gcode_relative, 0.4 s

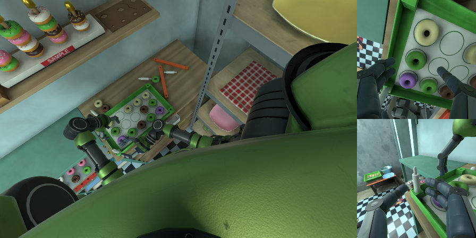R 285 222 72, 18 97 -16, 98 -18 0, 36, tips 0 -27 146, 12 26 147, -12 26 146. L 421 254 64, 0 0 -100, 57 -82 0, 85, tips 0 52 145, 12 -51 147, -12 -51 147. Base. Camera 82 -19 848, 31 -12 -94, -37 -93 0

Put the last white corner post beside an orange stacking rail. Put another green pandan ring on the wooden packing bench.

T1 G91 G1 X6.3 Y30.3 Z-8.1 A-0.2 B-0.4 C0.0 S19.7
T1 M100 (thumb) 0.0 7.9 0.0
T1 M100 (index) 0.0 -6.4 0.0
T1 M100 (middle) 0.0 -5.0 0.0
T2 G91 G1 X-0.7 Y0.9 Z-32.8 A0.0 B0.2 C0.0 S51.8
T2 M100 (thumb) 0.0 -16.4 0.1
T2 M100 (index) 0.0 16.5 0.0
T2 M100 (middle) 0.0 16.5 0.0
